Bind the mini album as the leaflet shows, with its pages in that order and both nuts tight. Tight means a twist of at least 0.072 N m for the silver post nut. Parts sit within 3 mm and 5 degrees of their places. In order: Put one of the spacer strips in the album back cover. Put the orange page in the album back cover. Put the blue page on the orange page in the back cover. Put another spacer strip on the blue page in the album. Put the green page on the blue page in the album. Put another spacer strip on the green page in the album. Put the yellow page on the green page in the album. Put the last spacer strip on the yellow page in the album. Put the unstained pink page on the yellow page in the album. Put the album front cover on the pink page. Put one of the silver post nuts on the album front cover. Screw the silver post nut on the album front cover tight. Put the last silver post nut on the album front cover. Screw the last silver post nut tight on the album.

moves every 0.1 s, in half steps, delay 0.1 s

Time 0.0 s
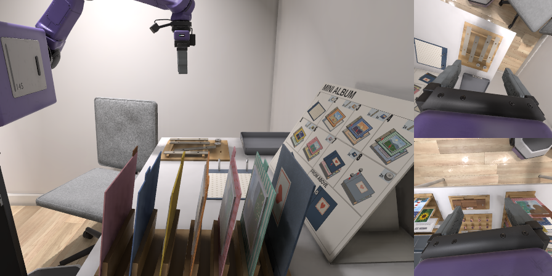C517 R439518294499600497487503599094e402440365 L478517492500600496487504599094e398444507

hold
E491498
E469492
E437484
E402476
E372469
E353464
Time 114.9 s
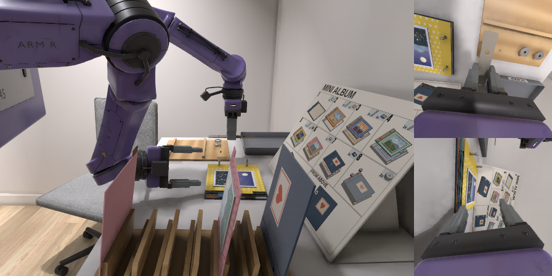C517 R494568411595516528507405529072e472492356 L519569466499600497502503600023e447474456

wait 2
R499486502501500498496
R500472503500500500488
R501448506
R503432510500500500492e525476456
R502420511
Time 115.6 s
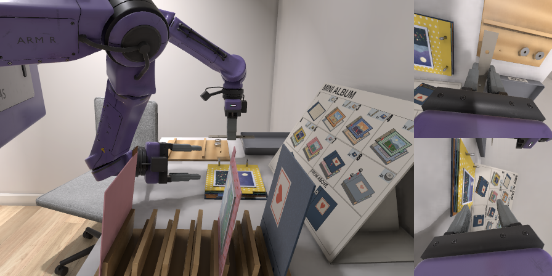C517 R494563412594516529507405529052e473487354 L519569466499600497502503600023e447474456

R504414511501500498495
R513408510
R522402511498500499496
R533398509
R541396508498498499496
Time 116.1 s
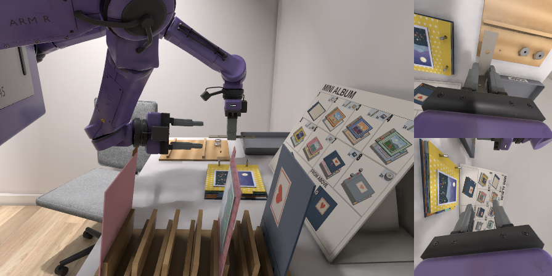C517 R496544414595516529507405529043e476477345 L519569466499600497502503600023e447473456

R550398500496492495500e511454421
R556404492491484488500
R554422481486476485500
R549440474482470481497
R541458471480468480507
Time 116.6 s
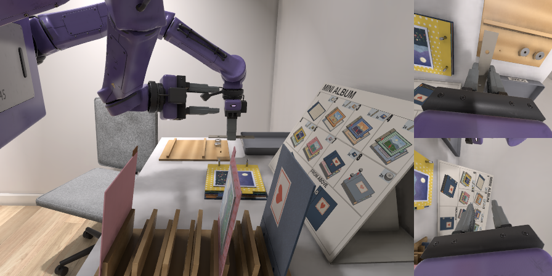C517 R507524413592512537498406535036e478468326 L519569466499600497502503600023e447474456

R537464470480466480500
R535466469480468480500
R534466468480468480496
R534466468480468480500
R533468465480466480496 L500500497
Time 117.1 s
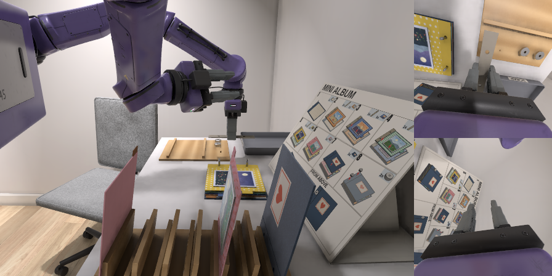C517 R515516406582506556475415545032e477464306 L519569466499600497502503600023e447474456

R533472462479466482500 L500502487
R529476457479466482500 L501504476
R524476451480466480500 L498508459
R519478442480466480497 L498510446
R513484432480466480507 L497512438
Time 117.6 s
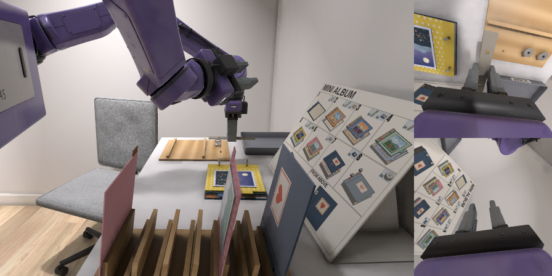C517 R522510397566504575451427548028e470465285 L519570462499600497502503600023e447473453

R506488425479468482500e447556386 L496512435498502499500
R500494426480472483500 L497510440
R497496430484474485500 L497508448
R495500436488476486497e451580421 L497506453
R497502440488482489507 L497508463
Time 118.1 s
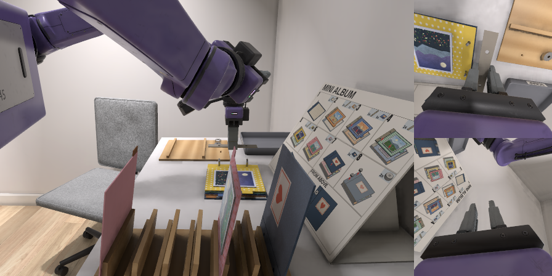C517 R523508382549508587432441544028e460478263 L518572449499600496503504600023e448472448

R498502446488486489500 L499508472
R497502450490486490500 L498510479
R495500456490484490500 L499508482
R493502452489482492500 L499510482
R490502436487478488500 L499514482
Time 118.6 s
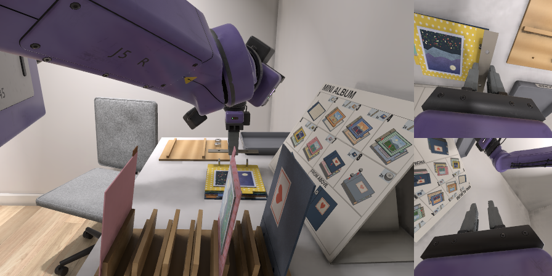C517 R523509370540511591423450540025e452477258 L518574443499600496503504600023e449472445

R489504414482472484497e462430504 L498518483
R489506397479466482507e465414517 L498512489
R488506389477466481500e473404533 L499506494
R488504389479466482500e485408544
R485502392479466482497e494422548
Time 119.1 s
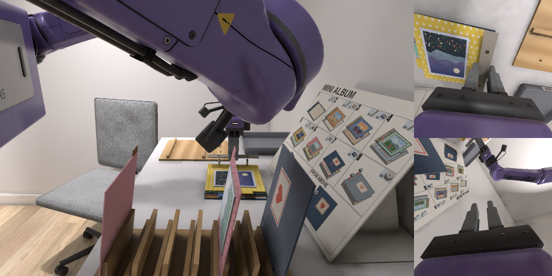C517 R521510350523520595411465528022e445461261 L518576441499600496503504600023e449473444

R484506394479466482500e507432555
R482516394480466480500e522434571
R478536399483468482500e540442587
R476554415486474485500e555458593
R473572443490482490500e558484576
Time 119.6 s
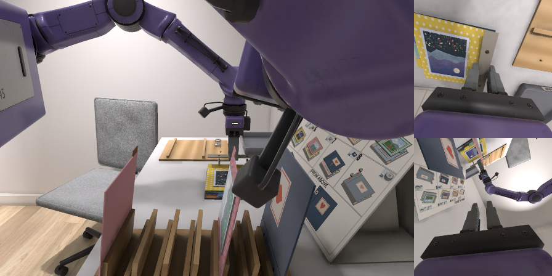C517 R518514327504532595402481511019e450448275 L518576440499600496503504600023e449473444

R471584469495490494500e555504556 L500500500
R470592487e555518543
R471594496e554526535
R475590504
R481580508
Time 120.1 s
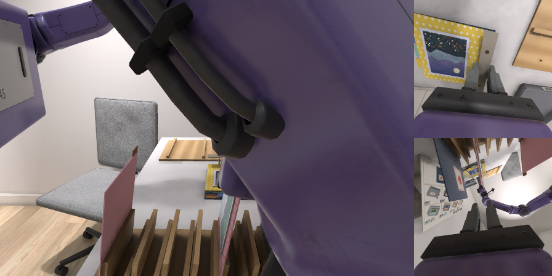C517 R512532321499535594401485505019e461451284 L518576440499600496503504600023e449473444

R488564509
R492546507
hold
R499510502
hold
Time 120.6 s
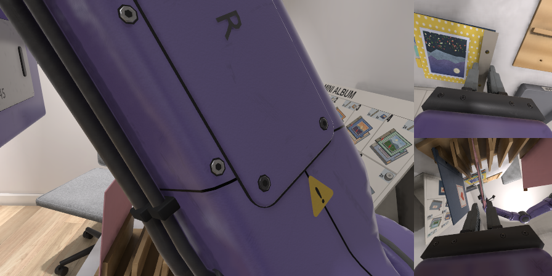C517 R510544323499535594401485505019e465456284 L518576440499600496503504600023e449473444

hold
R500502510 L500502500
R498506519 L502504501502500501500
R497510530 L502506501
R497512535 L502508501
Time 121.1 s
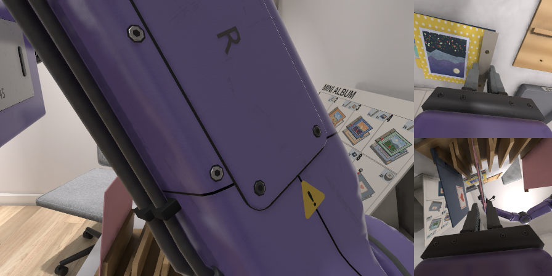C517 R510545325499535594401485505019e466456285 L518577441499600497503503600023e450474444

R498510533 L500510500
R497508530 L498512499
R498506519 L498512499
R500504510500500500481 L500512500
L500512500
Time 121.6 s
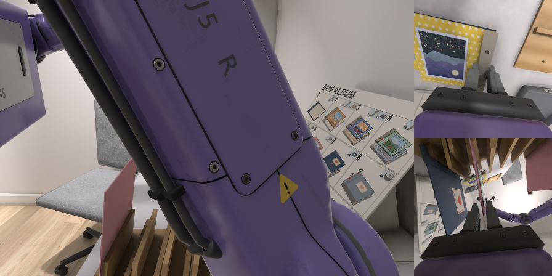C517 R509547331499535594401484505015e467456287 L518579441498600497503503600023e450476443

R500500500 L500512500
L500512500
L500514500
hold
hold
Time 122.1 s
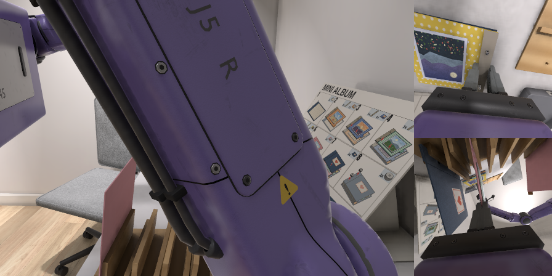C517 R509547331499535594401485505001e467457287 L518582441498600497503503600023e451478443

hold
hold
R503488500 L500500500500500500515
R503478500 L500500500500500500511
R506464499
R507458500 L499498502
